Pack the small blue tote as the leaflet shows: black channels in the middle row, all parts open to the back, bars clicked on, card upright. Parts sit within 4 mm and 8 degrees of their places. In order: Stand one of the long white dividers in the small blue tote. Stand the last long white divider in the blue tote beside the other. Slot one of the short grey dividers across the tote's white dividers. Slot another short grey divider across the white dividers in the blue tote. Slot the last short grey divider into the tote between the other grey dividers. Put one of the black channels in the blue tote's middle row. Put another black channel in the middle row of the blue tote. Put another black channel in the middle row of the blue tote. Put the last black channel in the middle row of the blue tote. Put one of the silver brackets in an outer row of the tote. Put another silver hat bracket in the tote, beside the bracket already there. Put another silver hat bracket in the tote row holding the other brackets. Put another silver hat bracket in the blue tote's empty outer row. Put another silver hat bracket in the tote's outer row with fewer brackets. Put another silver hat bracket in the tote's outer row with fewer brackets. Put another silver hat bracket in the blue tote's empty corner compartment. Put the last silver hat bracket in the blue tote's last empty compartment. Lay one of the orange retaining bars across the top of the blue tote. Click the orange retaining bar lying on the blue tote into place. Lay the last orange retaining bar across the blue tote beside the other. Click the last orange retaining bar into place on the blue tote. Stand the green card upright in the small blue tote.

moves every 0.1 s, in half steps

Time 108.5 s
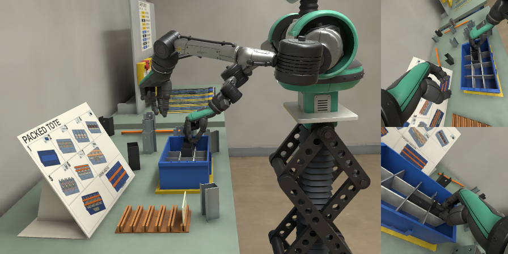C515 R498606598481598502402481507000t515541624i524552626m506552625r490543556l478542551e545560681 L477564534500600500546500411024t515473624i524433625m506434625r490460566l478461559e559526474

hold
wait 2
R500500500t503520492i497489496m499489494
R500502500t500499500i500499500m500499500
Ri500501500m500501500
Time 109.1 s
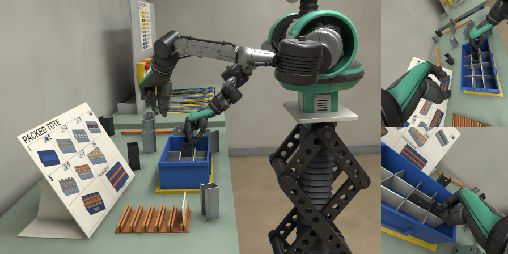C515 R498606598481598502402480507000t515539624i525552626m506553626r490543556l478542551e545560681 L477564534500600500546500411024t515473624i524433625m506434625r490460566l478461559e559526474

Rt500499500i500502500m501502500
Rt500499499i500503499m500502499
Rt500498500m500502500
Rt500494500i500508500m500506500r500498503l500498503
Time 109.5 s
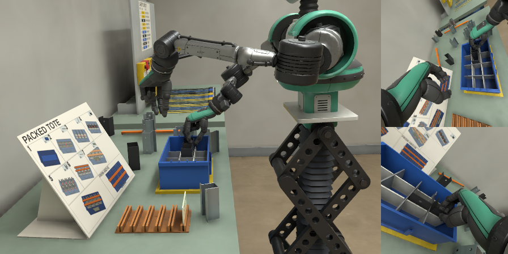C515 R498606598481598502402481507004t515537624i525555625m506556625r490543556l478542551e545560681 L477564534500600500546500411024t515473624i524433625m506434625r490460566l478461559e559526474

R500496500i499506500m500505500r500497504l500499503
R500482500t500497500i499504500r500498506l501498505
R500462500r500500504l500499503
R500446500r500500503
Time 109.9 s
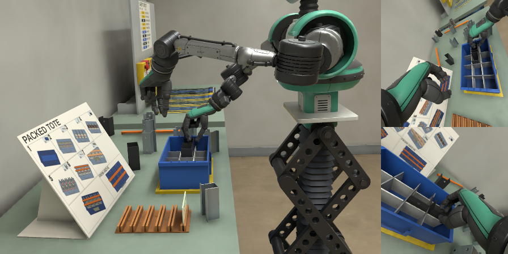C515 R498602598481598501402481507013t515533624i524561625m506560625r490541562l478540556e545559681 L477564534500600500546500411024t515473624i524433625m506434625r490460566l478461559e559526474

R500438500r500500502l500500502e483476500
R500448500r500500502
R500462500r500500502
R501480498r500500502l500500502
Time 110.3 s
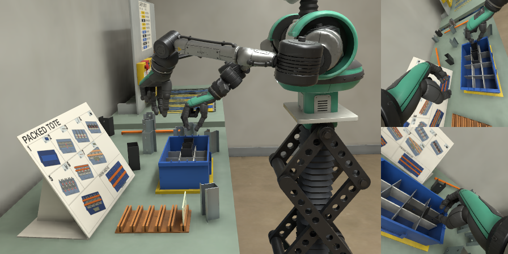C515 R499592598481598502402481507013t515533624i524561625m506560625r490540565l478540558e542556681 L477564534500600500546500411024t515473624i524433625m506434625r490460566l478461559e559526474

R500492500
hold
Rl501499501
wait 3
B502499500
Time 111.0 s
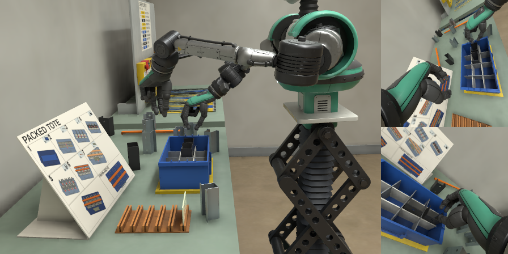C515 R498592598481598502402481507013t515533624i524561625m506560625r490540566l479539560e542556681 L477564534500600500546500411024t515473624i524433625m506434625r490460566l478461559e559526474

B508496500
B518492500
B526488499
B533484499
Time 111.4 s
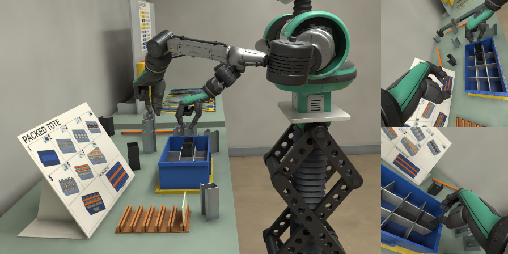C515 R492592602480598502402480507013t515533624i524561625m506560625r490540566l479539560e536556684 L470564538500600500546500411024t515473624i524433625m506434625r490460566l478461559e553526477

B536482499
B538482500
B535484500
B531486500
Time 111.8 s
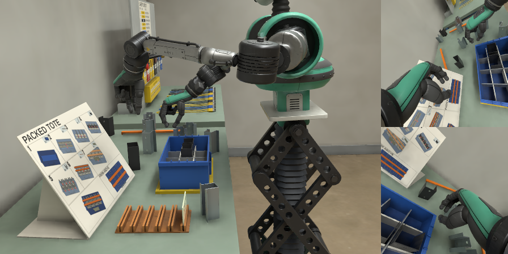C515 R477592610481598502402481507013t515533624i524561625m506560625r490540566l479539560e522556692 L455564547500600500545500411024t515473624i524433625m506434625r490460566l478461559e539526485

B524489499
B515493499
hold
hold
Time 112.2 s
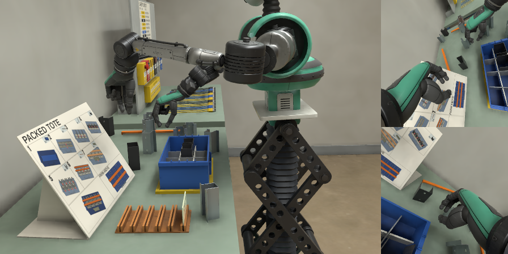C515 R471592613481598502402481507013t515533624i524561625m506560625r490540566l479539560e516556696 L449564550500600500545500411024t515473624i524433625m506434625r490460566l478461559e532526489

hold
hold
hold
hold
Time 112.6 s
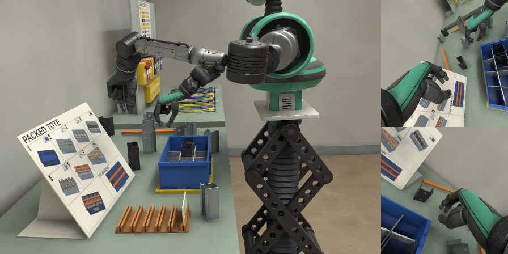C515 R472592613481598502402481507013t515533624i524561625m506560625r490540566l479539560e516556696 L450564549500600500545500411024t515473624i524433625m506434625r490460566l478461559e532526488

hold
hold
hold
hold
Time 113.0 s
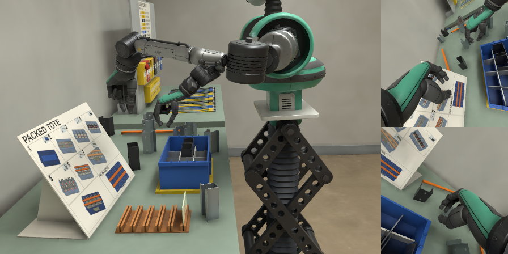C515 R472592613481598502402481507013t515533624i524561625m506560625r490540566l479539560e516556696 L450564549500600500545500411024t515473624i524433625m506434625r490460566l478461559e532526488

R488498518500502500500t500498500i500502500m500502500
R471496538500504500500t500494500i500506500m500506500
R454494563500506500500
R445496581500506500500
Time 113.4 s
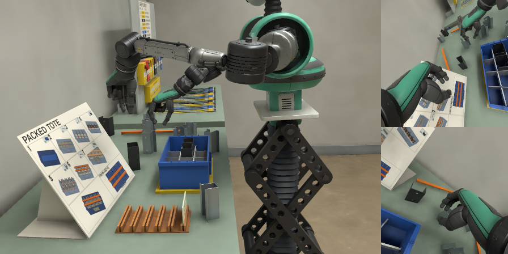C515 R466591621481598502402481510023t515528624i524566625m506566625r490540566l479539560e518554700 L450564549500600500545500411024t515473624i524433625m506434625r490460566l478461559e532526488

R437498592500508500500e530472559
R435500596499508502500e529472554
R433498595499508502500e529474549
R433500595500508500500e526478540
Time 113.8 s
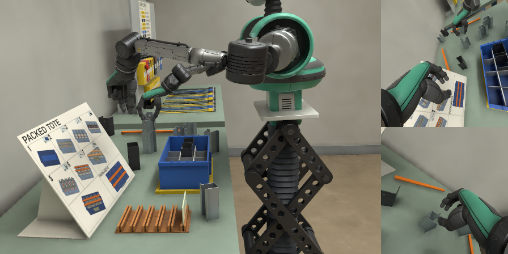C515 R452592640481598503403481515024t515527624i524567625m506566625r490540566l479539560e524549711 L450564549500600500545500411024t515473624i524433625m506434625r490460566l478461559e532526488

R432496596500510500500e523478533
R432498596501510503500e521480529
R435500596501508503500
R433500595501508503500
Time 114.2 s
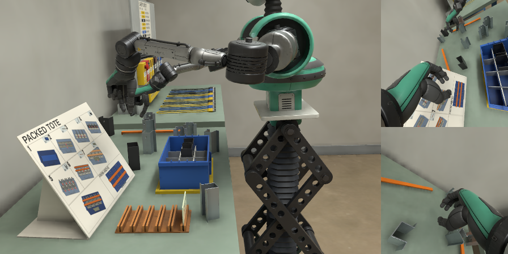C515 R439591659481598504404480521025t515527624i524567625m506566625r490540566l479539560e528545717 L450564549500600500545500411024t515473624i524433625m506434625r490460566l478461559e532526488

R433498595500508500500
R433498595500510500500
R433498595499510502500
R435500596501508503500
